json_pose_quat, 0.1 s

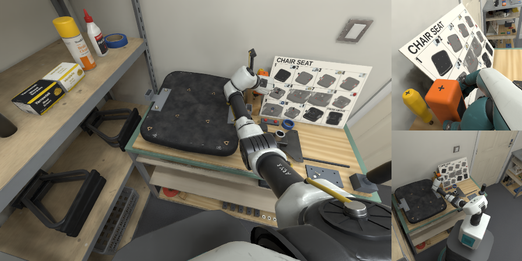R 611 -569 187, 63 -40 -67, -53 -85 1, 36, tips 15 19 124, 23 70 125, 7 70 125, -10 43 56, -22 42 51. Base. Head -20 50. Camera 74 -31 677, 59 -22 -78, -34 -94 0
{"arm": {"position": [0.611, -0.569, 0.187], "rotation": [0.116, 0.878, -0.251, 0.390], "gripper": 0.036, "thumb": [0.015, 0.019, 0.124], "index": [0.023, 0.070, 0.125], "middle": [0.007, 0.070, 0.125], "ring": [-0.010, 0.043, 0.056], "little": [-0.022, 0.042, 0.051]}, "base": [0.000, 0.000, 0.000], "head": [-0.348, 0.873]}

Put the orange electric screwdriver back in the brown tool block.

{"arm": {"rotation": [0.117, 0.878, -0.251, 0.390], "gripper": 0.021, "thumb": [0.018, 0.053, 0.113], "index": [0.021, 0.051, 0.120], "middle": [0.006, 0.053, 0.119], "ring": [-0.011, 0.042, 0.057], "little": [-0.021, 0.042, 0.051]}}
